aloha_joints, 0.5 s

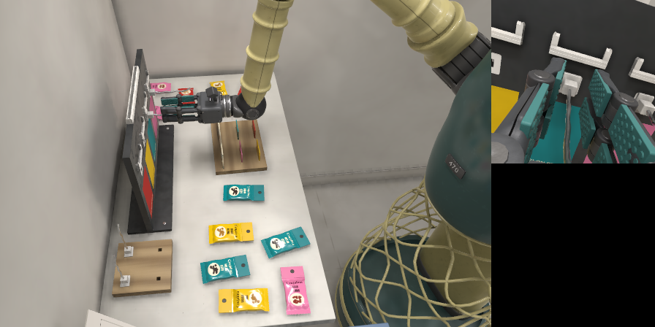R joints 132 15 -11 122 -8 81 0, 801 -428 215, 98 -19 0, -19 -98 0, 26. Torso joints 605. Base. Camera 836 439 951, -19 -63 -75, -96 28 0
[2.312, 0.261, -0.193, 2.122, -0.136, 1.409, -0.003, 0.23, 0.605, 0.000, 0.000, 0.000]

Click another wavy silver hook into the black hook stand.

[2.332, 0.263, -0.205, 2.220, -0.143, 1.489, -0.013, 0.27, 0.605, 0.000, 0.000, -0.001]
